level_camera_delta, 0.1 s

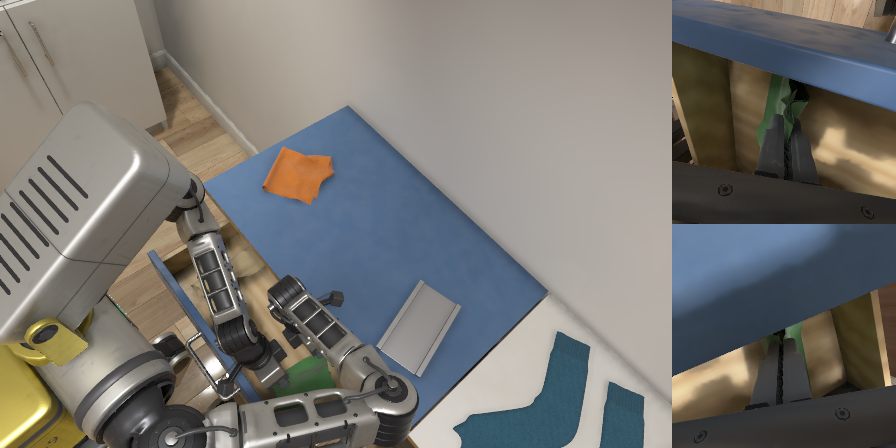R 74 1015 291, 36 90 -24, 52 -41 -75, 2. L -2 1039 230, 42 89 -19, -50 40 76, 3. Base. Camera 1789, 9 85 52, 99 -11 0

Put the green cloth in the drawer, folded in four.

R497503504500499500498 L498503503500500500497 B500500500
